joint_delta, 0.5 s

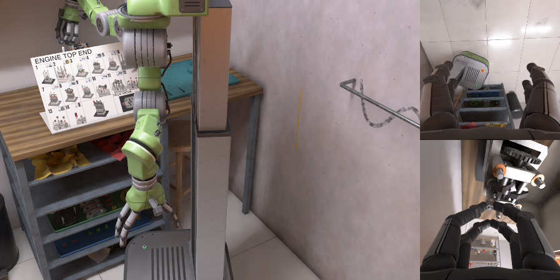R joints 59 45 21 48 93 -158 -113, 454 -631 1029, 28 26 -93, -68 73 0, 7, tips 19 -11 146, 18 12 146, -18 5 145, -18 -5 145. L joints 87 -62 93 76 129 136 -117, 96 468 924, 0 0 -100, 93 37 0, 126, tips 18 74 147, 18 -74 147, -18 -74 147, -18 74 147. Torso joints 738. Base. Camera 53 1374 1782, -11 -83 -54, -99 11 2

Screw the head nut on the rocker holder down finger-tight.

R491410556592391591668493t499516492i500477489m500480488r500520488 L500501500499500500500500 B500500500
